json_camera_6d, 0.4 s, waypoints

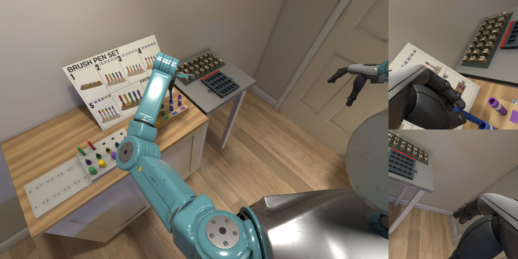R 531 -140 667, -6 56 83, -10 -83 55, 96, tips 15 -12 123, 21 106 124, 4 106 125. L -103 -181 787, -6 53 85, 18 84 -51, 2, tips 15 -38 124, 24 -55 125, 6 -54 125. Base. Camera 742, 6 -56 -82
{"right": {"position": [0.531, -0.140, 0.667], "rotation": [-0.993, 0.054, -0.107, -0.104, -0.827, 0.553], "gripper": 0.096, "thumb": [0.015, -0.012, 0.123], "index": [0.021, 0.106, 0.124], "middle": [0.004, 0.106, 0.125]}, "left": {"position": [-0.103, -0.181, 0.787], "rotation": [0.981, -0.128, 0.144, 0.184, 0.841, -0.508], "gripper": 0.002, "thumb": [0.015, -0.038, 0.124], "index": [0.024, -0.055, 0.125], "middle": [0.006, -0.054, 0.125]}, "base": [0.000, 0.000, 0.000]}

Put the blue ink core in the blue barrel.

{"right": {"position": [0.531, -0.140, 0.667], "rotation": [-0.993, 0.054, -0.107, -0.104, -0.827, 0.553], "gripper": 0.096, "thumb": [0.015, -0.012, 0.123], "index": [0.021, 0.106, 0.124], "middle": [0.004, 0.106, 0.125]}, "left": {"position": [-0.104, -0.175, 0.795], "rotation": [0.981, -0.127, 0.143, 0.183, 0.841, -0.509], "gripper": 0.000, "thumb": [0.015, -0.042, 0.123], "index": [0.023, -0.051, 0.124], "middle": [0.006, -0.052, 0.125]}, "base": [0.000, 0.000, 0.000]}
